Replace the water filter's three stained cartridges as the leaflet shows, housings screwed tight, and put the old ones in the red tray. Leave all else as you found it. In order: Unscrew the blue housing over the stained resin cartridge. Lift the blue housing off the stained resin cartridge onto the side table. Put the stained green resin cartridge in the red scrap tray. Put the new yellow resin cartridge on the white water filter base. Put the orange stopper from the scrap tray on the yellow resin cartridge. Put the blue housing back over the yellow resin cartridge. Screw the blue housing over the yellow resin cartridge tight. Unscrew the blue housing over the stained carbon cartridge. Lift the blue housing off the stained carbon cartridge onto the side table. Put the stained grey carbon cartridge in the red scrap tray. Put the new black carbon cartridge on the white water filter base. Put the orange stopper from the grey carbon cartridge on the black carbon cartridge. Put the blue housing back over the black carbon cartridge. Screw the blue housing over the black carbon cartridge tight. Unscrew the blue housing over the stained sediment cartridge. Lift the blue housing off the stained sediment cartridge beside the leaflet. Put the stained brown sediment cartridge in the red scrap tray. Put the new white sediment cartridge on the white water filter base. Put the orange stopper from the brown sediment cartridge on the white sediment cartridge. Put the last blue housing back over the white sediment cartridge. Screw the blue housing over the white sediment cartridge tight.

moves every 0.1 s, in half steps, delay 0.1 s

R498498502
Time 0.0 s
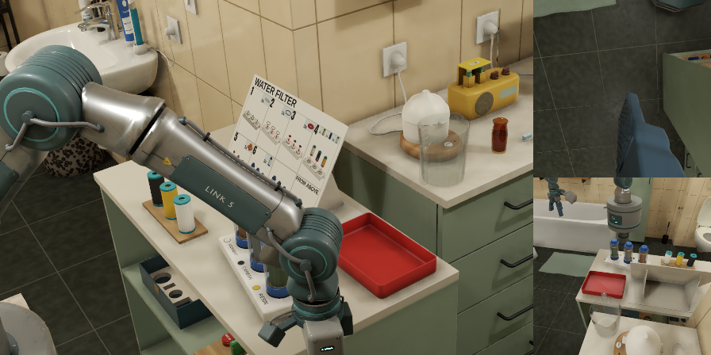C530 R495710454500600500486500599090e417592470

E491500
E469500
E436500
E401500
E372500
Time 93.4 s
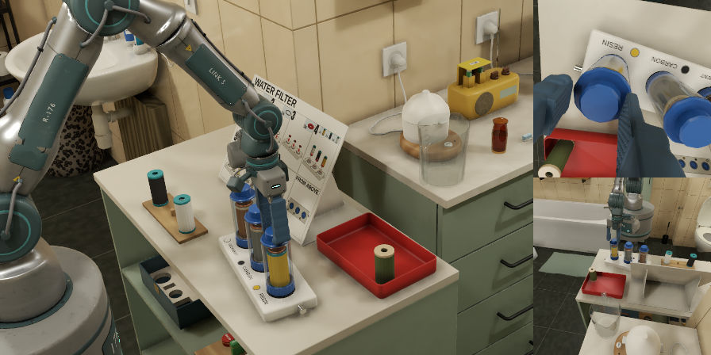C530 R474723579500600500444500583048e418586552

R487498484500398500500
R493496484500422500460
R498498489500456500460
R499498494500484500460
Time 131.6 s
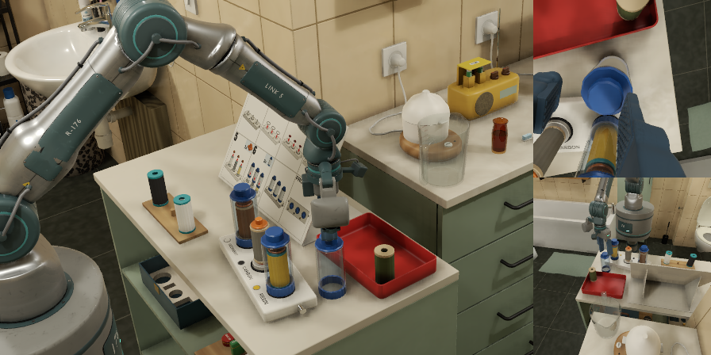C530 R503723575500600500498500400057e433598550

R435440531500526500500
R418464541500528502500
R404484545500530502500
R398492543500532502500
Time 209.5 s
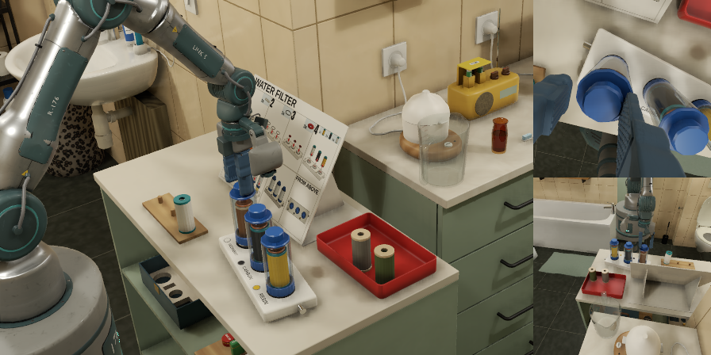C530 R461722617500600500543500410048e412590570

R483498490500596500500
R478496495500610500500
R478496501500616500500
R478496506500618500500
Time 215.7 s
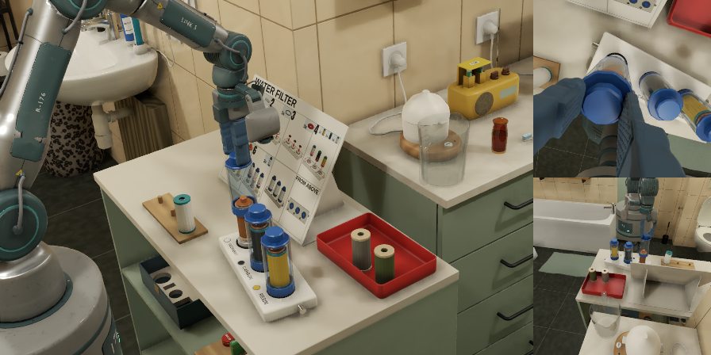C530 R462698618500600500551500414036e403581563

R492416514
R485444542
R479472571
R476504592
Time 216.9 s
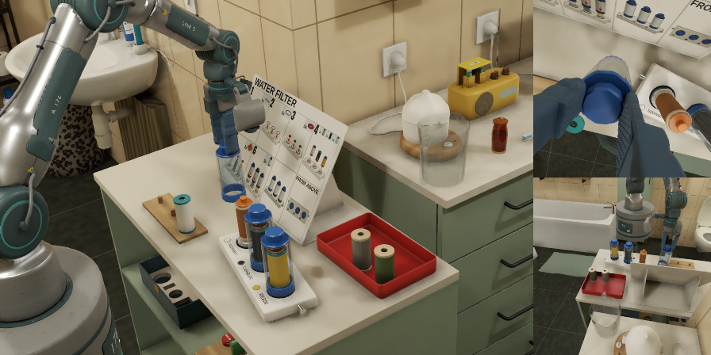C530 R453718650500600499551500414036e407599587

R500566500
R499532497
R498510496
hold
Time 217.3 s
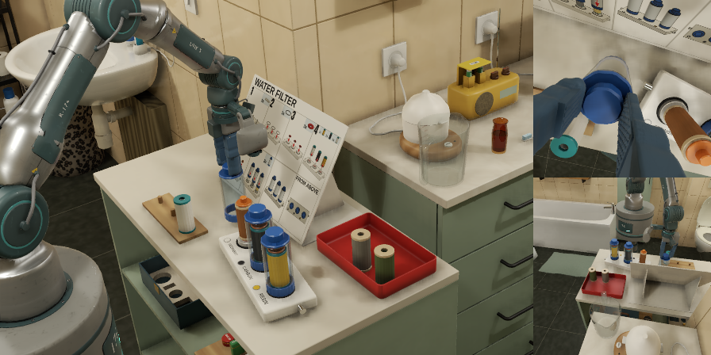C530 R453727650500600500551500414036e410603590

hold
R498510499
R498520499
R498524499
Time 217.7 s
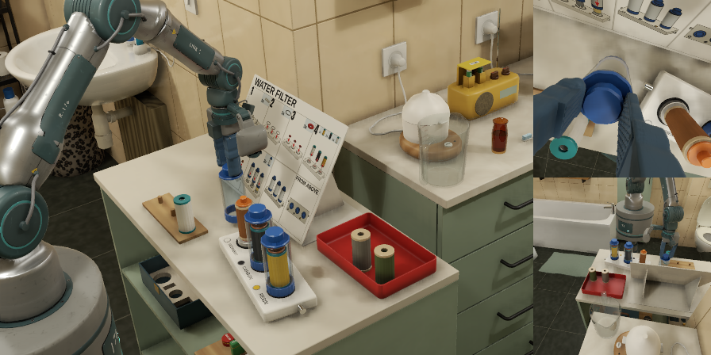C530 R453729651500600500551500414036e410604590

R498516499
R498508499
hold
hold
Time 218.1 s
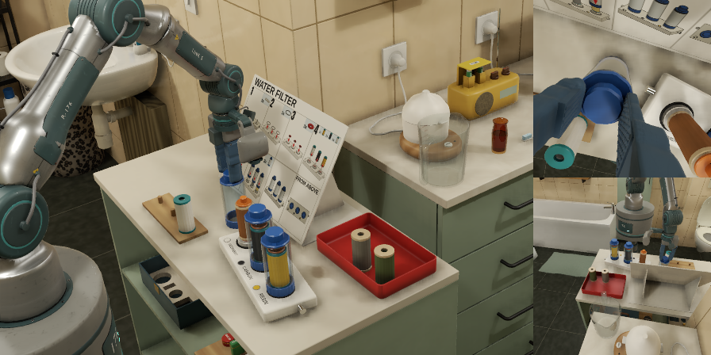C530 R453732651500600500551500414036e411606591

R497498498501500498517
hold
hold
hold
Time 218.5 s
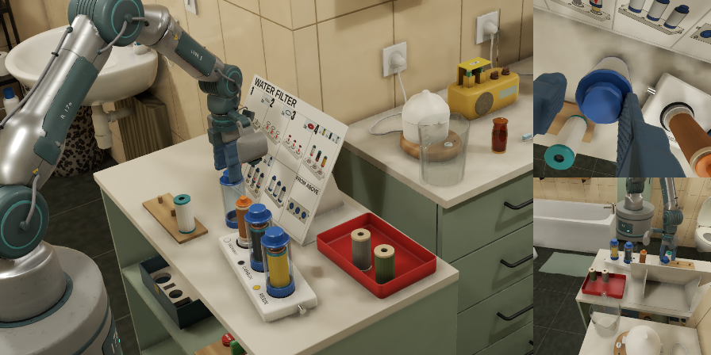C530 R453732651500600500551500414053e410606591

hold
hold
R502470492500500500503
R506446485
R512430463502502501500
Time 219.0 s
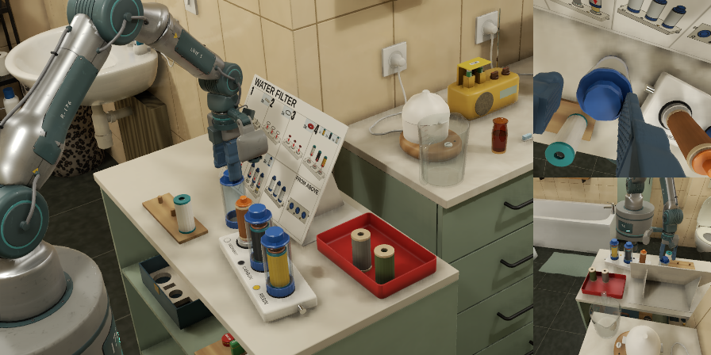C530 R454727650501600500551500414056e410603589

R513438438500506500500
R520452414500508500500
R522470400500510500500
R524480390499510502500
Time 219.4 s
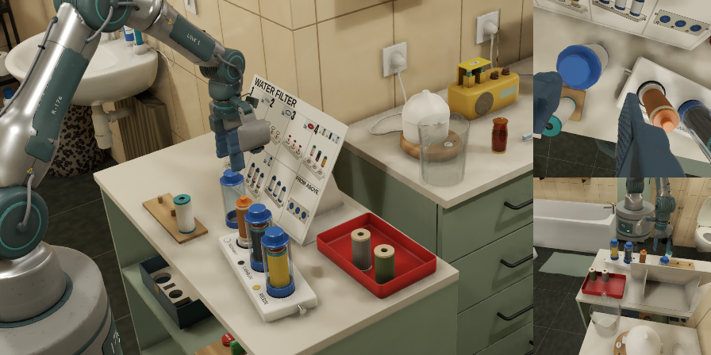C530 R458718634500600501547501411056e409593578

R524486390497510501500
R518500411498506499500
R510516438498504499500
R504516469
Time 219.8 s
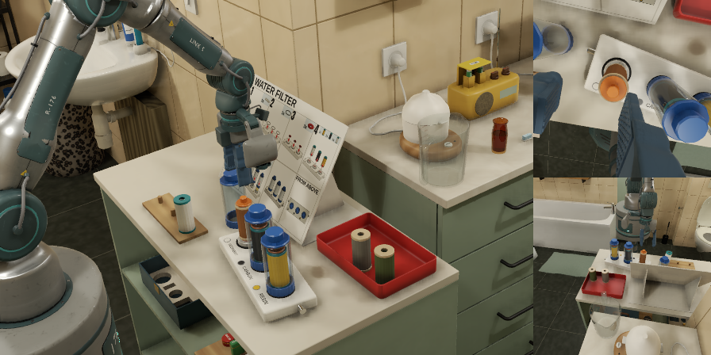C530 R462718617500600501542501409056e410588569

hold
hold
hold
R497516497
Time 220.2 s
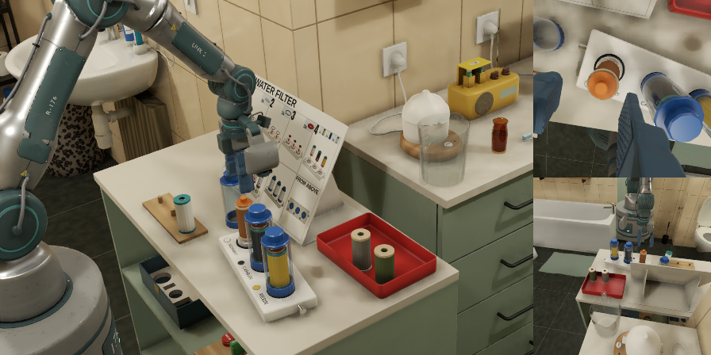C530 R462719615500600500542500409056e411588569

R496538498
R496556498
R498556499
R498552499
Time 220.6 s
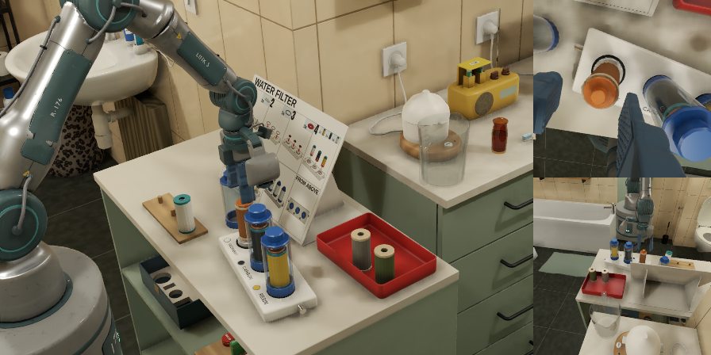C530 R462729615500600500542500409056e415593573

R498546499
R497534503
R496520505
R497508503
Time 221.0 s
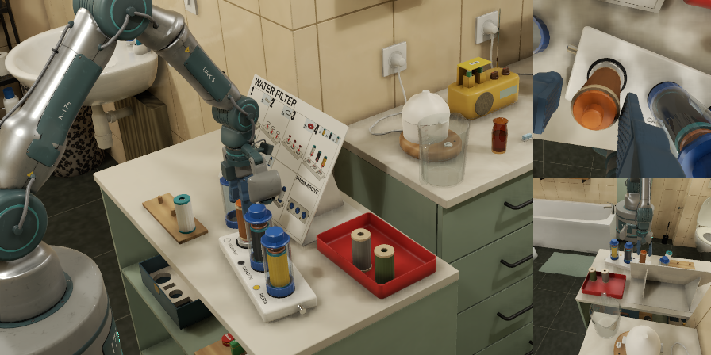C530 R462737616500600500542500409056e418598576

hold
hold
R497496497500500500460
R497496497500500500460
R498496499500500500460
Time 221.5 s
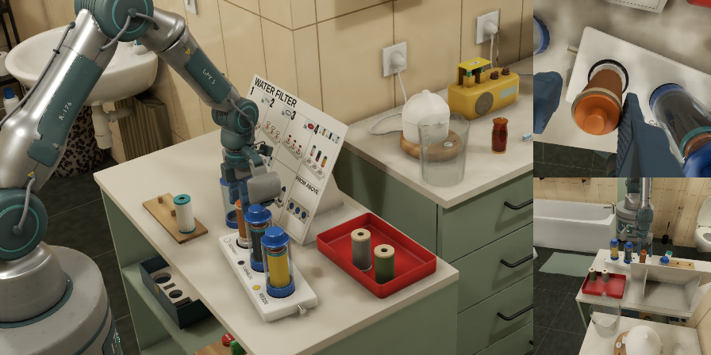C530 R462737616500600500542500409056e418598576

R498498499500500500460
R498498499500500500490
R499498497502500501490
R499498497502500501490
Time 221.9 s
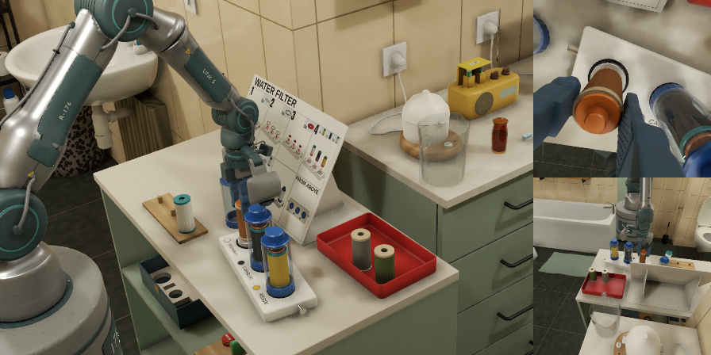C530 R462737616500600500542500409041e418598576

hold
hold
hold
hold
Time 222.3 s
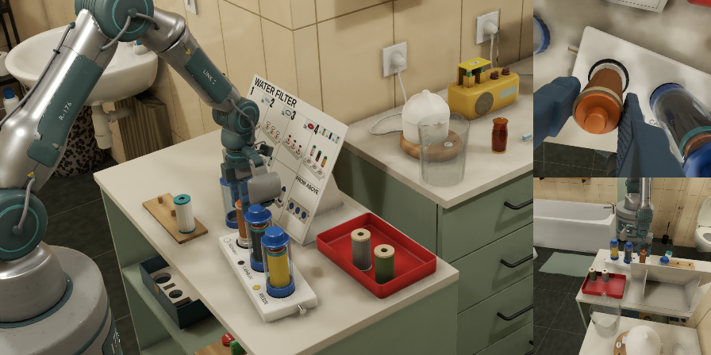C530 R462737616500600500542500409041e418598576

R499480497
R501460498
R503434497501504498500
R513424495500510500500
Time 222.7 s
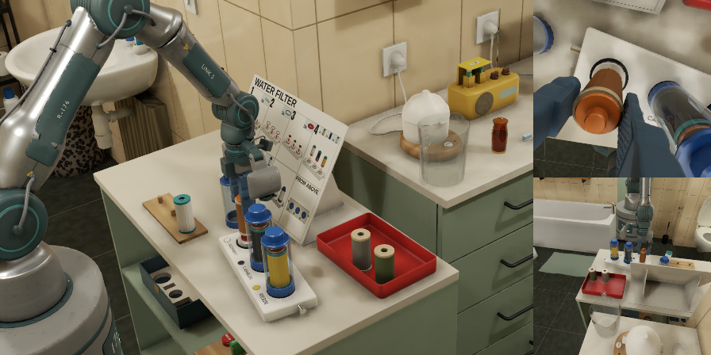C530 R462731616500600500541500409041e416594574

R543436493500518500500
R574462490500528500500
R599490487500536500500
R610506483500542500500
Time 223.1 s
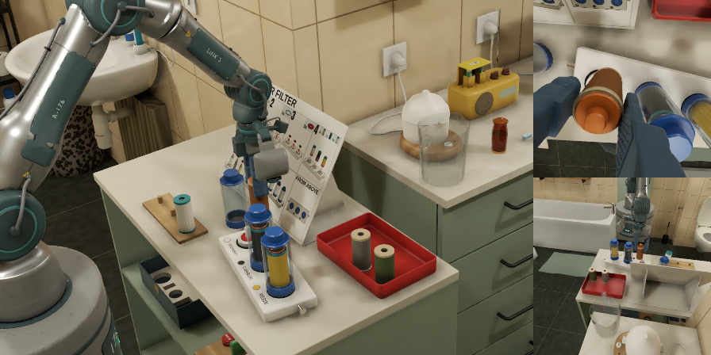C530 R475722615500600500524500403041e419595570

R614516480500546498500
R615522478500546498500
R614528481500544498500
R606536484500540498500
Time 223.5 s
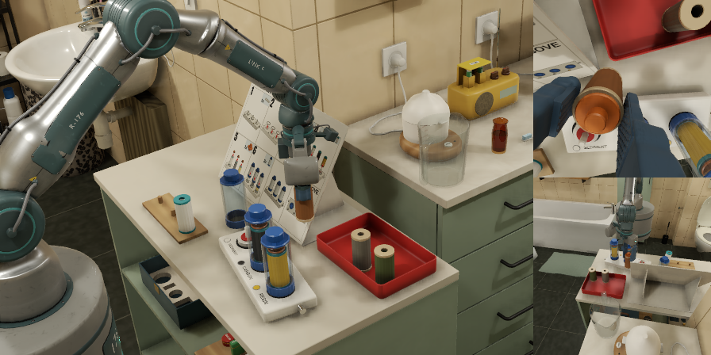C530 R499727611499600500492500400041e433608569

R577544490500532498500
R545544493502522498500
R518528496
hold
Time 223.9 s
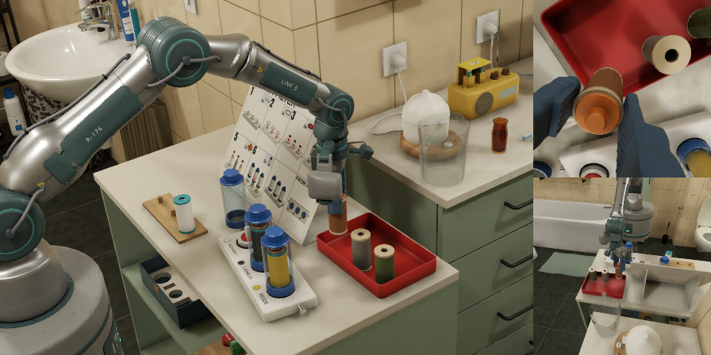C530 R511736610499600500475500403041e441619570

R498496499500500498500
hold
hold
R500518498
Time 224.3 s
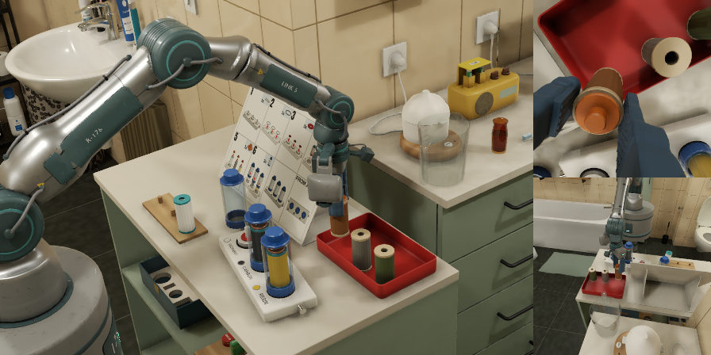C530 R511736610500600500475500403041e441619570

R500540498502500500500
R498550499
R495542497
R495528495
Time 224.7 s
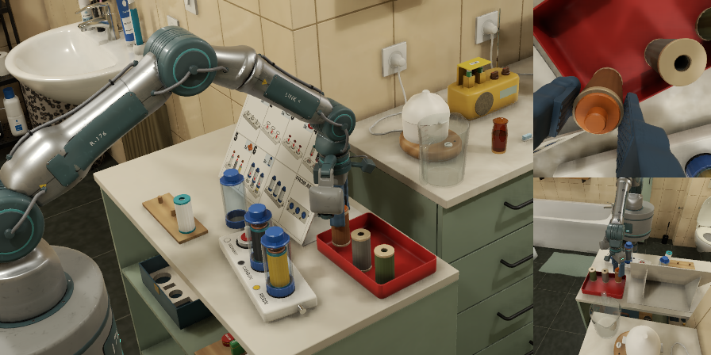C530 R511745610500600500475500403041e443624571

R495518495
R499506496
hold
hold
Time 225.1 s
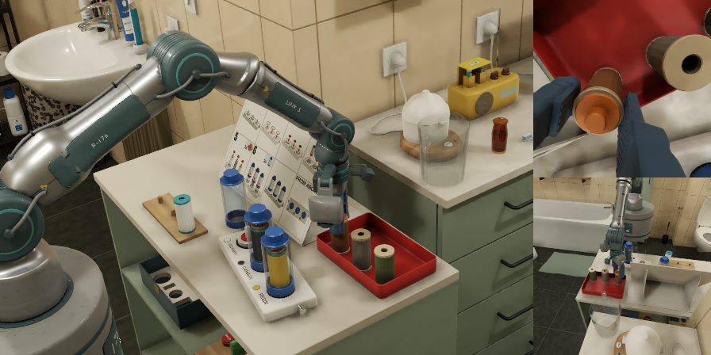C530 R511748609500600500475500403041e444625571

hold
R498496499500500500515
hold
hold
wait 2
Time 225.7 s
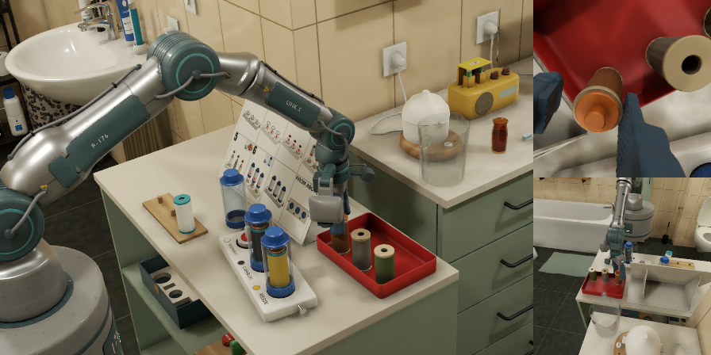C530 R510748609500600500475500403056e444625571

hold
R497470495
R496440493
R497412495
R487408499
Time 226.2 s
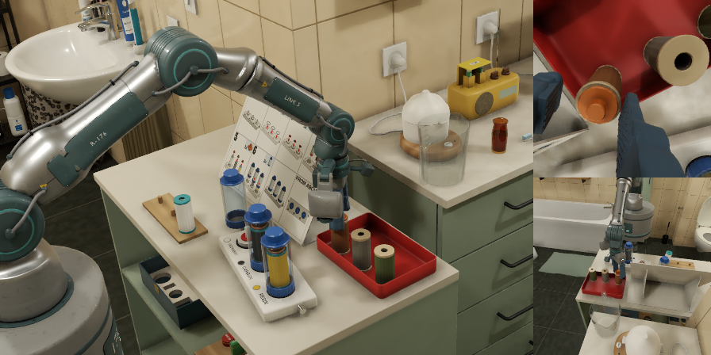C530 R510740609500600500475500403056e441619570

R462416512
R432430524
R406450535
R393466542
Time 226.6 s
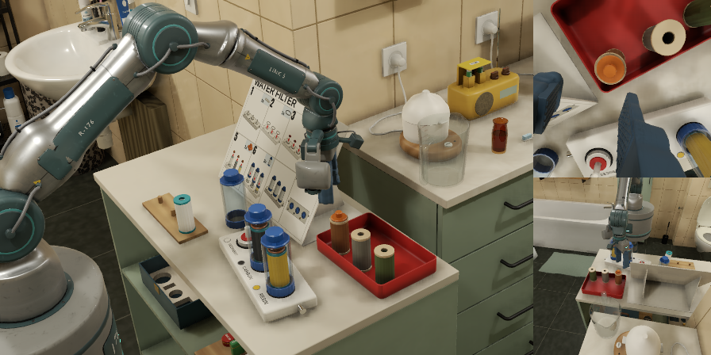C530 R501725612501600500475501403056e431606570

R387484542
R386494540
R385502536
R383506534
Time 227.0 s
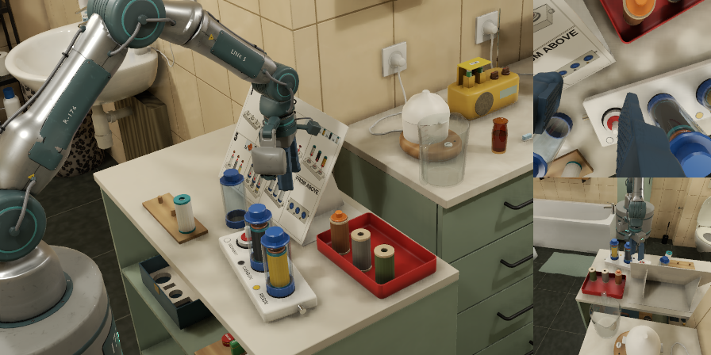C530 R479722621501600500475500403056e419597574

R383506534
R385504536
R390502537
R392504536
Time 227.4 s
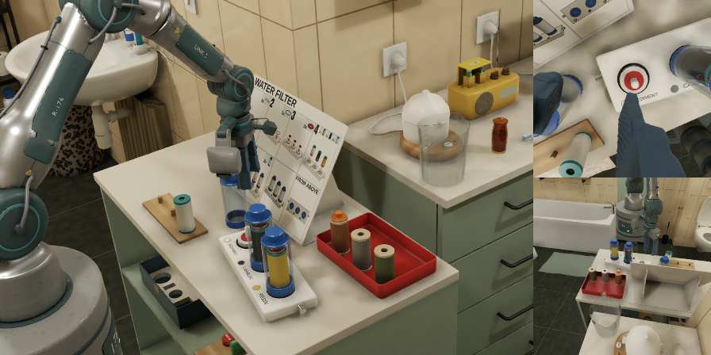C530 R455724629501600500475500403056e408592578

R392506536
R394508538
R394510538
R400514538
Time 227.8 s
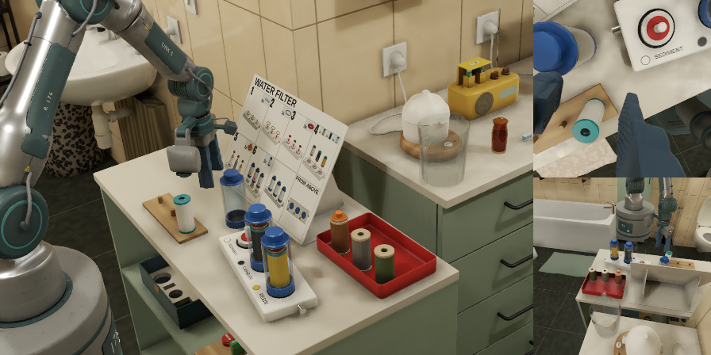C530 R436726635501600500475500403056e400591582

R420526527
R446536516
R472526505
R490510501
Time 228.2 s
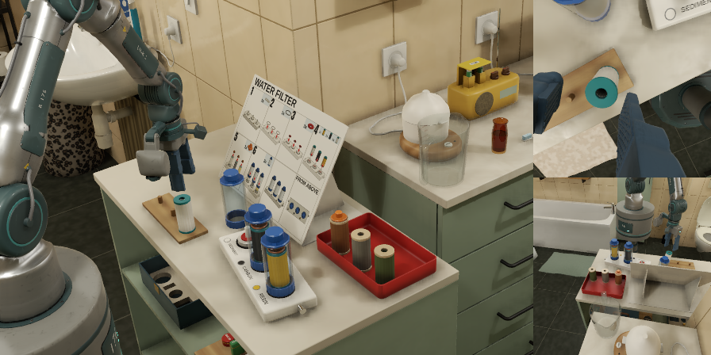C530 R419732642500600500475500403056e393593588

hold
hold
hold
R497520497
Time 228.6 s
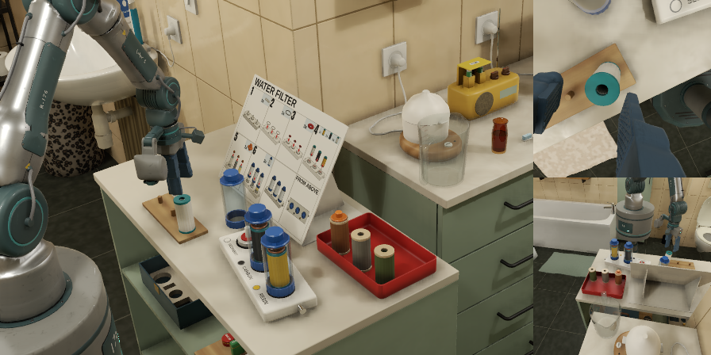C530 R419733642500600500475500403056e393593588

R497544495
R497560497
R498554499
R498540500
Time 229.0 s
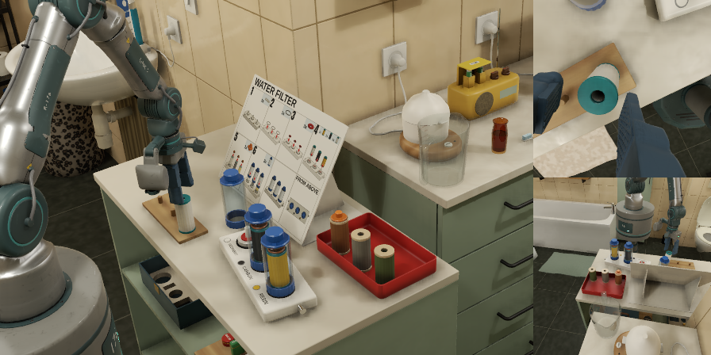C530 R419742642500600500475500403056e396599594

R499524502
R499510502
hold
hold
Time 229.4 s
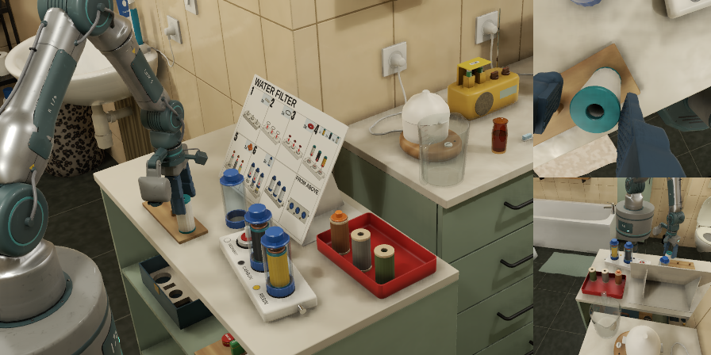C530 R419747642500600500475500403056e397602596

R500496498500500500460
R500498498500500500460
R500498498500500500460
R498498499500500500460
